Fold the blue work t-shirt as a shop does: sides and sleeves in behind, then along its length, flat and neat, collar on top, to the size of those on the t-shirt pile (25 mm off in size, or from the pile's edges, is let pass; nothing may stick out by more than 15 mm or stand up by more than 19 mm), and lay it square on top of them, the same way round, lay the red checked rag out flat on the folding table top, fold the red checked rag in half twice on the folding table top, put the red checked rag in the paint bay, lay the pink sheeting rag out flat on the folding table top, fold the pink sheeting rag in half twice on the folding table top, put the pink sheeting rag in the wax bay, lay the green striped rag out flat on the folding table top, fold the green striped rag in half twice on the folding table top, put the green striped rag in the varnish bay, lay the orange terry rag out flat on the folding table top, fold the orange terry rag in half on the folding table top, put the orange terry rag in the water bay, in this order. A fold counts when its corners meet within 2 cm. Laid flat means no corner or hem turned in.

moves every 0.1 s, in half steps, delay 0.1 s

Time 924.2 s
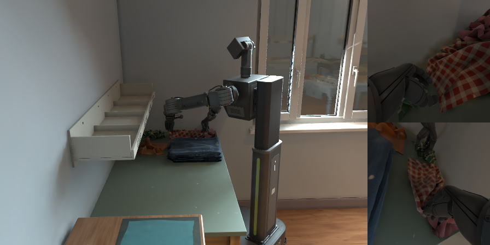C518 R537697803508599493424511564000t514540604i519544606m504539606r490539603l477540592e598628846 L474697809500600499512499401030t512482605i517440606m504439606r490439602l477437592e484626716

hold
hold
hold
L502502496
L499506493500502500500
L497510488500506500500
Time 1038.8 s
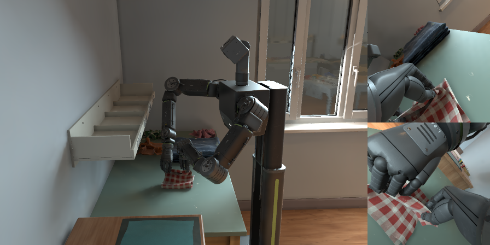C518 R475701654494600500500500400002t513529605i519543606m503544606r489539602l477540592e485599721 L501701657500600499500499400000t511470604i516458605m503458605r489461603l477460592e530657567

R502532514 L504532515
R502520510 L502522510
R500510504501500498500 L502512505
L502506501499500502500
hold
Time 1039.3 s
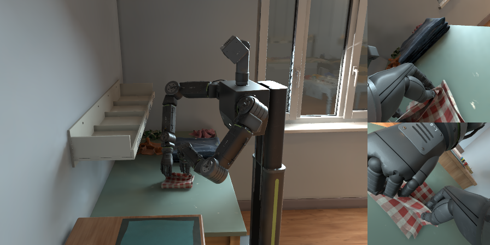C518 R475707657496600500500500400002t513529605i519543606m503544606r489539602l477540592e485603721 L501707660500600499500499400000t511470604i516458605m503458605r489461603l477460592e530659570

R503500499
L503498499
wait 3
R502498496 L502498496
hold
R502498496
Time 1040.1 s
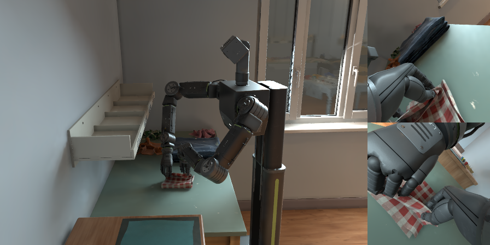C518 R475707657497600500500500400002t513529605i519543606m503544606r489539602l477540592e485603721 L501707660500600499499499400000t511470604i516458605m503458605r489461603l477460592e530659569

L502500496
hold
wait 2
R504496497 L504496497
R503494495 L504494495
R503490493499500497500 L504490491
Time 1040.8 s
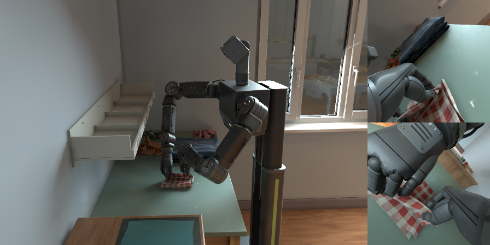C518 R476707656497600500500500400002t513529605i519543606m503544606r489539602l477540592e485603721 L502706659500600499499499400000t511470604i516458605m503458605r489461603l477460592e530659569

R504486491 L505488489
R504484486500502496500 L508488484503500499500
R505484485 L509488480
R505488480500500496500 L511492476
R506492478 L514494475
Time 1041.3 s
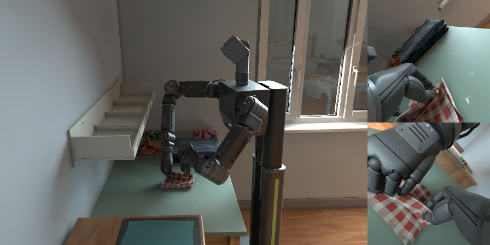C518 R476704654499600500500500400002t513529605i519543606m503544606r489539602l477540592e484600719 L503704656500600500500500400000t511470604i516458605m503458605r489461603l477460592e531658565

R506500478 L514502475
R505508480 L515510478
R504514486 L513518486
R503518495 L510522493
R502518501 L506522501
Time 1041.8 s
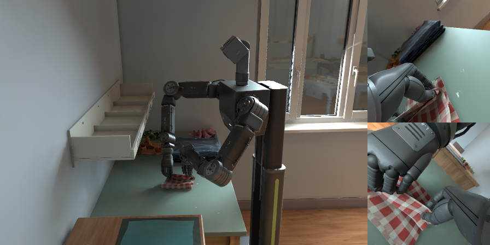C518 R477706650500600500500500400000t514530605i519543606m503543606r489539602l477540592e483602716 L505707653500600500500500400000t511470604i516458605m503458605r489461603l477460592e534659562

R502518505 L504520506
R501514507 L505514509
R499508506 L503510508
hold
hold
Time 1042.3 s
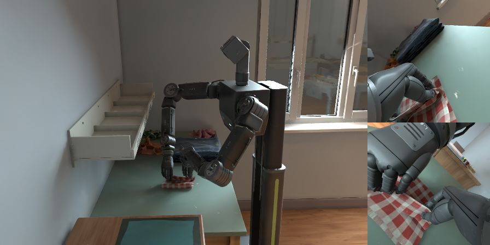C518 R477709651500600500500500400000t514530605i519543606m503543606r489539602l477540592e484605717 L505709654500600500499500400000t510470604i516458605m503458605r489461603l477460592e534659563

hold
R501492498 L504494497
R502486496501500503500 L503484495
R502474492502500505500 L502472490
R501464487501500507500 L502464486
R500456480501500507500 L502454477
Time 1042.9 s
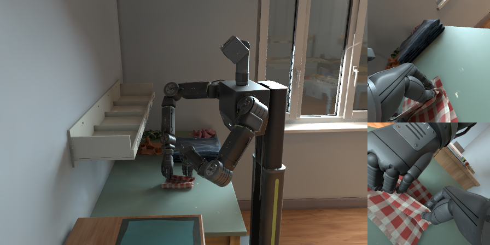C518 R477705650498600500500500400000t514530605i519543606m503543606r489539602l477540592e483602717 L505706653500600500500500400000t511470604i516458605m503458605r489461603l477460592e534658562

R500450476501500507500 L499448469
R499450469500500509500 L498444462
R500452462500500509500 L496444456
R498456457500500509500 L496448452
R497460454501500507500 L494452446
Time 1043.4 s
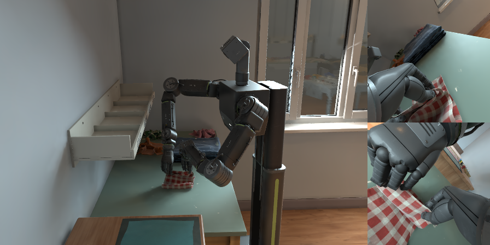C518 R477696644492600501500501400000t514530605i519543606m503543606r489539602l477540592e483595714 L504695645500600500500500400000t511470604i516458605m503458605r489461603l477460592e533654554

R496466452499500506500 L494456442
R495472449500500504500 L493460439
R494478446500500504500 L494468438
R492482446500500504500 L493474435
R492486450 L494482438
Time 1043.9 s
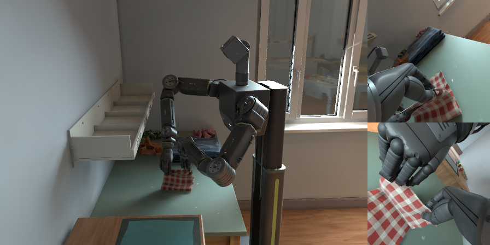C518 R475690633489599501500501400000t514530605i519543606m503543606r489539602l477540592e481591705 L502687632500600501500501400000t511470604i516458605m503458605r489460603l477460592e535648544

R492490456 L495488445
R494492466499500502500 L495492458
R496496476 L498496471
R498496486 L500498482
R498498495
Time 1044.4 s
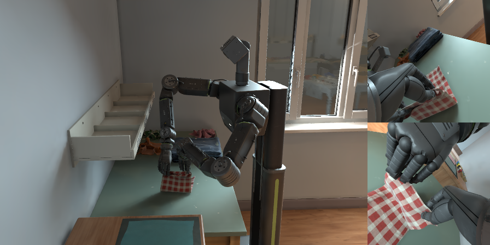C518 R474689626488599501500501400000t514530605i519543606m503543606r489539602l477540592e480590698 L501686623500600500499500400000t511470604i516458605m503458605r489460603l477460592e539644538

hold
hold
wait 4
R502500505 L504500506
R501500512 L505500513
R503500521 L505502522
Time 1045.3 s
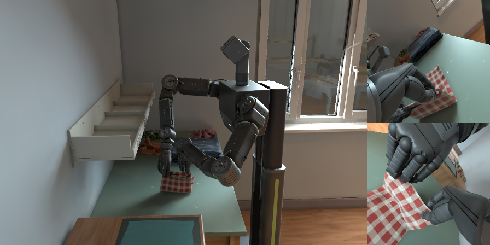C518 R474689626488599501500501400000t514530605i519543606m503543606r489539602l477540592e480590699 L501686624500600500499500400000t511470604i516458605m503458605r489460603l477460592e539644538

R506502529 L505504531
R507506536499500497500 L506508540497498501500
R507508541 L506510549
R508512544 L507512552
R508514544500500496500 L506516554500500500500
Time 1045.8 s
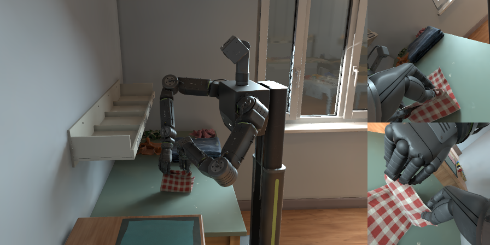C518 R475690633489599500500500400000t514530605i519543606m503543606r489539602l477540592e481591705 L501687632500600499500499400000t511470604i516458605m503458605r489461603l477460592e535648544

R507518541 L508520550
R506522538500500496500 L507526547
R506524534500500496500 L506528545
R506526534501500494500 L507532543
R504530533501500494500 L507534541
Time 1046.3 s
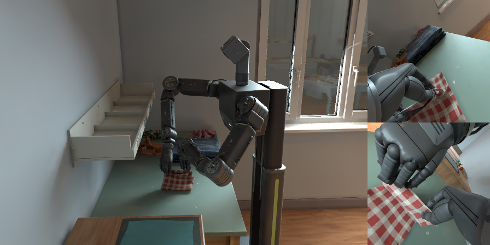C518 R476695642493600500500500400000t514530605i519543606m503543606r489539602l477540592e482594712 L502694642500600499500499400000t511470604i516458605m503458605r489461603l477460592e533652552

R503532532501500494500 L506536538
R503532532501500494500 L505538536
R505534531501500494500 L506540534
R504536529501500494500 L508542530
R503538526501500494500 L507542528
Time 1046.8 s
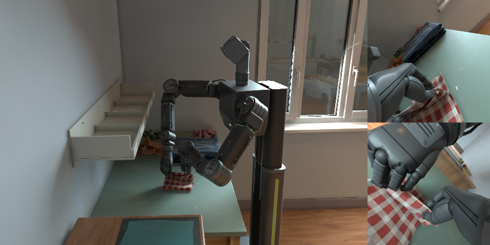C518 R476702648497600500500500400000t514530605i519543606m503543606r489539602l477540592e483599715 L503701649500600499500499400000t511470604i516458605m503458605r489462603l477460592e533656559

R503536521500500496500 L505540522
R503532517 L504536520
R503526512 L505528513
R501520507 L504520511
R500510504500500500500 L502512505
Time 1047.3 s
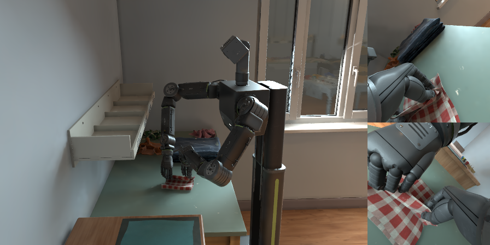C518 R476709651499600500500500400000t514530605i519543606m503543606r489539602l477540592e484604716 L504708653500600499500499400000t511470604i516458605m503458605r489461603l477460592e534659563

hold
hold
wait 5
Re499502497
Re502504501
Re503506504
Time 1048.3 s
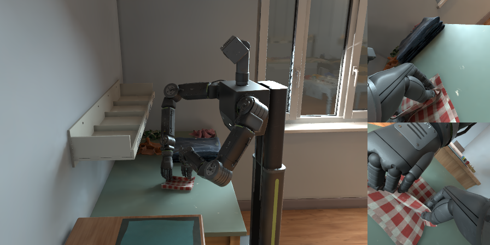C518 R476709651500600500500500400000t514530605i519543606m503543606r489539602l477540592e484605716 L503709653500600499500499400000t511470604i516458605m503458605r489462603l477460592e534659563

Re505512509
hold
hold
Re505512509
hold
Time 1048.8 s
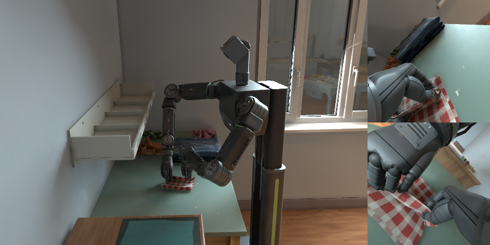C518 R476709651500600500500500400000t514530605i519543606m503543606r489539602l477540592e484606718 L503709653500600499500499400000t511470604i516458605m503458605r489462603l477460592e534659563

Re509520518
hold
R503500499500500500500e517532530
Re525546540
Re537564553
